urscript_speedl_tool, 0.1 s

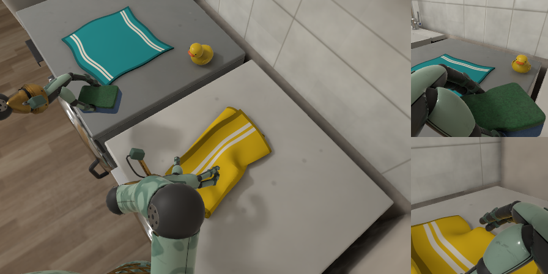R 13 623 228, 30 62 72, 95 -10 -30, 81, tips 12 -11 103, 18 90 104, 3 89 105. L -244 579 387, 74 67 3, 0 4 -100, 49, tips 13 -6 104, 18 -68 106, 4 -69 105. Camera 710, 5 90 44, 100 -6 0

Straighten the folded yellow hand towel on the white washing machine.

speedl(in_tool([0.035, 0.005, 0.020, 0.51, -0.08, -0.41]), a=5) # right
rq_move(0) # right
set_thumb([0.000, 0.000, 0.000]) # right
set_index([0.000, 0.000, 0.000]) # right
set_middle([0.000, 0.000, 0.000]) # right
speedl(in_tool([-0.002, -0.004, 0.001, 0.00, 0.00, 0.00]), a=5) # left
rq_move(145) # left
set_thumb([0.000, 0.000, 0.000]) # left
set_index([0.000, 0.000, 0.000]) # left
set_middle([0.000, 0.000, 0.000]) # left
